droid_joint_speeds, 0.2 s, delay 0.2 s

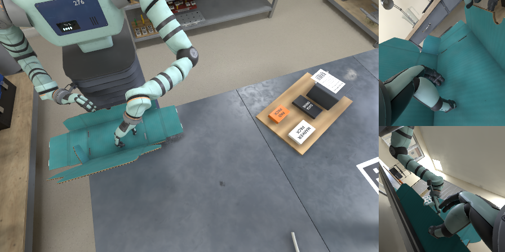R joints -18 21 -21 131 85 -26 -62, 332 -69 829, 55 56 -61, 43 44 79, 45, tips 12 10 104, 18 67 105, 3 68 105. L joints 46 33 -45 101 74 -74 14, 474 34 775, 0 0 -100, -44 90 0, 49, tips 13 -9 104, 18 -71 105, 4 -69 105. Torso joints 204. Base. Camera 867 176 1483, -46 14 -88, 31 95 -2

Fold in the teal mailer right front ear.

[0.00, 0.01, 0.00, -0.01, 0.04, 0.01, -0.04, 0.45, 0.000, 0.000, 0.000, 0.000, 0.000, 0.000, 0.000, 0.000, 0.000, 0.00, 0.00, 0.00, 0.00, 0.00, 0.00, 0.00, 0.33, -0.005, 0.000, -0.003, -0.002, 0.009, 0.000, 0.000, 0.000, 0.000, 0.000, 0.000, 0.000, 0.00]
